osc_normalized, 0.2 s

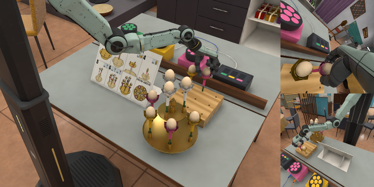R 688 -380 191, -13 -28 -95, 91 -42 0, 52, tips 20 20 148, 31 90 150, 8 91 150, -14 52 67. Base. Camera -371 -978 1060, 52 54 -66, 72 -69 0

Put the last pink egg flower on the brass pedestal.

[0.004, 0.002, 0.080, 0.000, 0.000, 0.000, 0.36, 0.000, 0.000, 0.000, 0.000, 0.000, 0.000, 0.000, 0.000, 0.000, 0.000, 0.000, 0.000, 0.000, 0.000, 0.000]
